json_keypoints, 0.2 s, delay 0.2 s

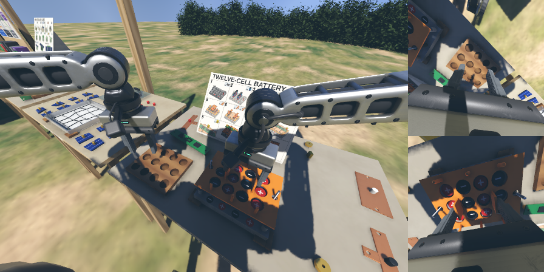R 365 -44 123, 0 0 -100, 32 95 0, 88. L 350 240 182, 0 0 -100, -19 98 0, 50. Base. Head 12 41. Camera 123 17 459, 74 16 -65, 21 -98 0
{"right": {"points": [365.5, -43.6, 243.4, 348.3, -95.0, 123.4, 382.4, 7.8, 123.4]}, "left": {"points": [349.5, 240.2, 302.0, 343.3, 274.3, 182.0, 356.5, 206.0, 182.0]}, "base": [0.0, 0.0, 0.000], "head": [0.207, 0.712]}

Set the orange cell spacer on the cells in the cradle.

{"right": {"points": [365.5, -43.3, 232.7, 349.9, -89.7, 112.7, 380.8, 3.3, 112.7]}, "left": {"points": [349.4, 240.3, 302.0, 343.3, 274.4, 182.0, 356.4, 206.1, 182.1]}, "base": [-0.1, 0.0, 0.000]}
